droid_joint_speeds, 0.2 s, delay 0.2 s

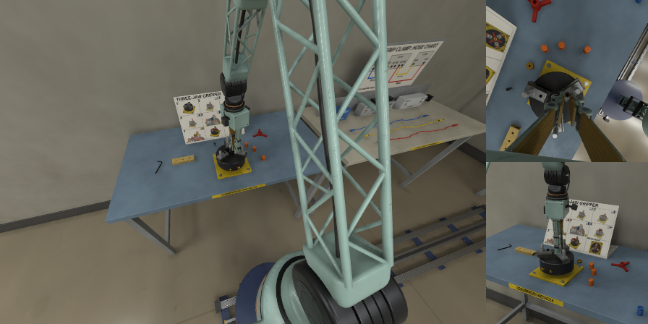R joints -5 32 118 0 29 -104, 685 61 145, 0 0 -100, -95 -33 0, 12. Torso joints 167. Camera 56 190 745, 65 -17 -74, -26 -97 0

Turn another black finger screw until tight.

[0.00, 0.01, -0.04, -0.02, 0.03, 1.52, 1.00, 0.000]
